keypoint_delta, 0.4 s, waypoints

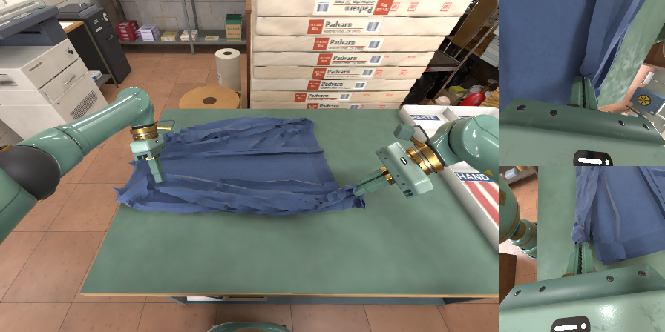R 254 400 265, -71 70 -7, -3 7 100, 3. L -268 487 362, 15 84 -51, 6 -53 -85, 2. Base. Head 0 50. Camera 1343, 0 77 64, 100 0 0

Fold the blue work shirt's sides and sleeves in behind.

R510500532489491524497495514 L500500500500503504500498497 B500500500
